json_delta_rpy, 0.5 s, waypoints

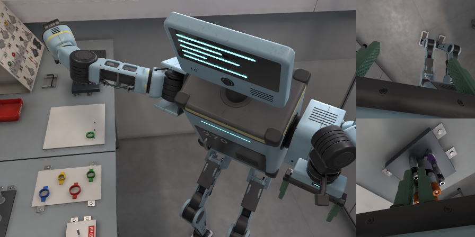R 54 -805 88, -14 15 -98, -95 -28 9, 9. L 319 292 244, 0 0 -100, 0 -100 0, 110. Base. Camera 909 260 951, -65 -38 -66, -53 85 3

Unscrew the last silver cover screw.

{"right": {"position": {"x": 3.3, "y": 2.3, "z": 1.1}, "rotation": {"roll": 3.2, "pitch": -10.6, "yaw": 51.6}, "grip": 0.00}, "left": {"position": {"x": -0.1, "y": -0.1, "z": 0.1}}, "base": {"forward": 0.0, "left": 0.1, "turn_left": 0.0}}
